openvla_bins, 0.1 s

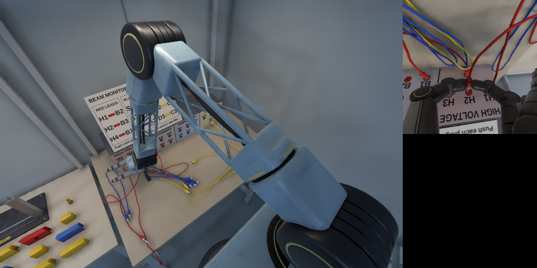R -355 167 994, -44 24 87, -80 34 -50, 6, tips 0 -17 158, 30 127 155, 0 12 161, -30 126 156. Camera 952, 0 -67 -75

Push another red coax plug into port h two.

126 128 129 128 128 128 0 128 128 128 128 128 128 128 128 128 128 128 128
